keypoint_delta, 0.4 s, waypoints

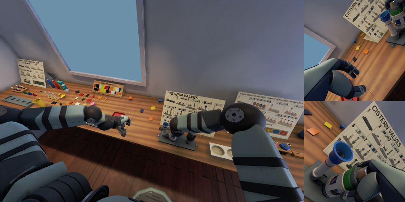R 157 632 358, -1 100 -1, 42 1 91, 48, tips 10 8 104, 18 70 105, 3 69 105, -10 64 102. L -161 561 346, 0 100 0, -36 0 -93, 28, tips 13 -19 105, 20 -59 105, 5 -60 105, -8 -34 55. Base. Head 16 44. Camera 754, 0 69 72, 100 0 0

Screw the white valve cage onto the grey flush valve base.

R499500502479500540523499462t500500500i500500500m500500500r500500500 L500500501502501504499501495t500500500i500500500m500499500r500500500 B500500500
